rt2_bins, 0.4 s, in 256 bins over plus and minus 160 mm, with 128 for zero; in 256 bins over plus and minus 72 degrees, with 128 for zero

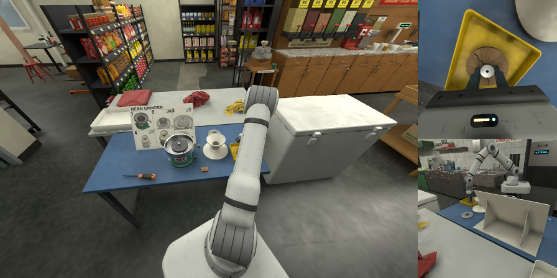R 460 -418 830, 0 0 -100, 98 17 0, 31. Camera -3 110 1558, 64 -35 -68, -48 -88 0

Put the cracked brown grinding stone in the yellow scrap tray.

0 128 127 125 128 128 128 132
